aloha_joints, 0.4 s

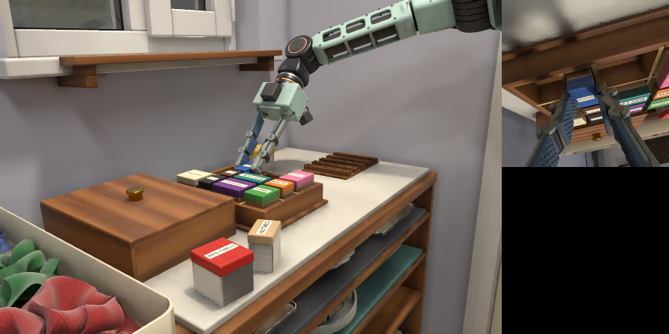R joints 44 75 65 69 -20 65 -89, 636 47 862, 0 69 -73, -100 0 0, 28. Torso joints 304. Camera 112 670 1080, 62 -74 -27, -77 -64 -3
[0.769, 1.315, 1.131, 1.212, -0.357, 1.131, -1.554, 0.20, 0.304]

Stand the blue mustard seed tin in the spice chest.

[0.770, 1.317, 1.131, 1.212, -0.358, 1.130, -1.555, 0.31, 0.304]
